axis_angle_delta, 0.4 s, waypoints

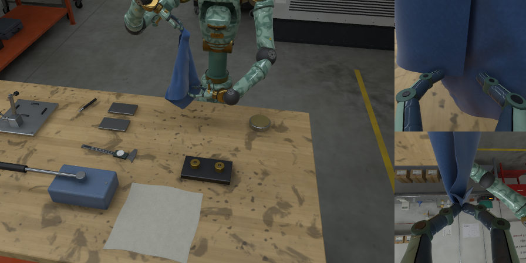R 365 -101 1289, -7 76 -65, -99 -10 0, 0, tips 0 -4 95, 0 6 95. L 373 -66 1022, -19 -98 -6, -98 19 0, 32, tips 0 22 96, 0 -21 97. Camera 1512 157 1829, -73 -13 -67, -17 99 0

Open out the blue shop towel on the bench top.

right position: 0.0 0.1 0.0; thumb: 0.0 1.1 -0.6; index: 0.0 -1.7 -1.0
left position: 0.0 0.0 0.0; gripper: 3.2; thumb: 0.0 0.0 0.0; index: 0.0 0.0 0.0
